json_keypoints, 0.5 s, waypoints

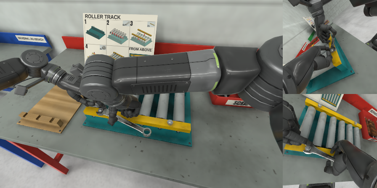R 395 154 78, -25 18 -95, 89 -35 -29, 16, tips 17 25 106, 17 68 108, 6 44 74, -10 40 66, -21 39 59. L 444 287 67, 0 -27 -96, -1 96 -27, 0, tips 32 -78 95, 29 -111 121, 5 -40 64, -10 -38 59, -22 -37 55. Base. Camera 164 21 453, 68 16 -71, 20 -98 -3
{"right": {"points": [424.4, 132.3, 192.8, 379.0, 160.0, 83.7, 410.8, 147.3, 73.1], "thumb": [17.3, 25.1, 106.5], "index": [17.3, 68.3, 107.9], "middle": [6.4, 43.6, 74.0], "ring": [-10.0, 40.5, 65.7], "little": [-21.5, 39.1, 59.3]}, "left": {"points": [443.3, 319.1, 182.8, 443.6, 296.2, 64.6, 443.8, 276.9, 70.0], "thumb": [32.4, -78.1, 94.7], "index": [29.1, -110.5, 121.0], "middle": [5.4, -40.3, 63.9], "ring": [-9.9, -37.8, 58.9], "little": [-21.9, -37.2, 54.7]}, "base": [0.0, 0.0, 0.000]}

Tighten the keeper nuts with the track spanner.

{"right": {"points": [404.6, 124.7, 216.6, 371.0, 143.2, 101.4, 405.2, 130.7, 95.4], "thumb": [17.2, 25.0, 106.5], "index": [17.3, 68.2, 107.9], "middle": [6.4, 43.6, 74.1], "ring": [-10.0, 40.4, 65.6], "little": [-21.2, 39.1, 58.9]}, "left": {"points": [443.1, 317.7, 179.8, 443.4, 296.3, 61.3, 443.5, 277.0, 66.5], "thumb": [32.3, -78.0, 94.3], "index": [28.3, -104.5, 123.1], "middle": [5.4, -40.3, 64.0], "ring": [-9.7, -37.2, 58.4], "little": [-21.5, -37.3, 55.0]}, "base": [-0.1, 0.0, 0.000]}
